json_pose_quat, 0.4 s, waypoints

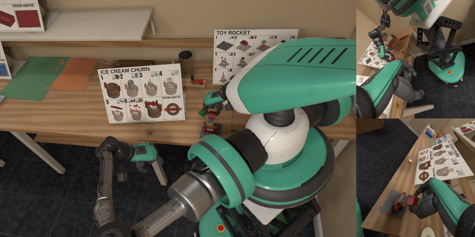R 377 -59 137, 1 0 -100, 78 63 1, 14, tips 15 26 124, 15 66 125, 7 45 62, -10 43 56, -22 42 51. L 275 317 221, 0 0 -100, 26 97 0, 29, tips 15 -16 124, 15 -77 125, 6 -43 74, -10 -40 66, -22 -39 59. Base. Camera -188 397 1076, 54 -27 -79, -58 -81 -12
{"right": {"position": [0.377, -0.059, 0.137], "rotation": [0.004, 0.430, 0.903, 0.001], "gripper": 0.014, "thumb": [0.015, 0.026, 0.124], "index": [0.015, 0.066, 0.125], "middle": [0.007, 0.045, 0.062], "ring": [-0.010, 0.043, 0.056], "little": [-0.022, 0.042, 0.051]}, "left": {"position": [0.275, 0.317, 0.221], "rotation": [0.001, 0.131, 0.991, -0.001], "gripper": 0.029, "thumb": [0.015, -0.016, 0.124], "index": [0.015, -0.077, 0.125], "middle": [0.006, -0.043, 0.074], "ring": [-0.010, -0.040, 0.066], "little": [-0.022, -0.039, 0.059]}, "base": [0.000, 0.000, 0.000]}

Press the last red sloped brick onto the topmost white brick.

{"right": {"position": [0.375, -0.050, 0.120], "rotation": [0.004, 0.442, 0.897, 0.001], "gripper": 0.000, "thumb": [0.019, 0.064, 0.108], "index": [0.022, 0.029, 0.107], "ring": [-0.010, 0.043, 0.055], "little": [-0.021, 0.041, 0.051]}, "left": {"position": [0.275, 0.316, 0.222], "gripper": 0.030, "middle": [0.006, -0.044, 0.073], "little": [-0.021, -0.039, 0.059]}}
